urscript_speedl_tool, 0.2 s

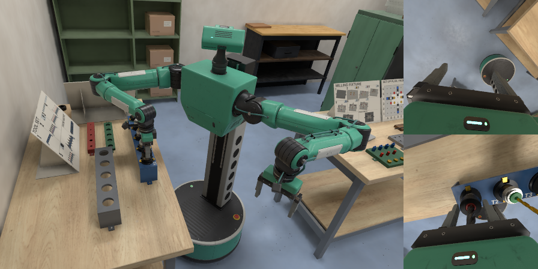R -192 805 1021, 0 100 0, -28 0 96, 57. L 294 654 604, 0 100 0, -76 0 64, 110. Base. Camera 960, 5 56 83, 100 -9 0

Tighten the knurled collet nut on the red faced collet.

speedl(in_tool([0.000, -0.001, -0.002, 0.03, 0.01, -2.05]), a=5) # right
rq_move(122) # right
speedl(in_tool([0.000, 0.000, 0.000, 0.00, 0.00, 0.00]), a=5) # left
rq_move(0) # left
set_base([0.000, 0.000, 0.00])
